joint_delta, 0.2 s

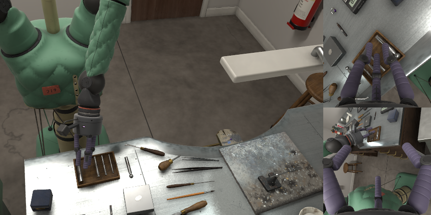R joints 37 -25 30 129 69 48 62, 390 -227 230, 65 58 -49, 50 -81 -29, 102. L joints -11 7 61 82 59 -11 97, 588 26 56, 60 -23 -77, -42 -91 -5, 23. Torso joints 280. Camera 1108 7 873, -61 29 -74, 31 95 11

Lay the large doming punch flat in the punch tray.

R500500500500500499500500 L519501404601541467412504
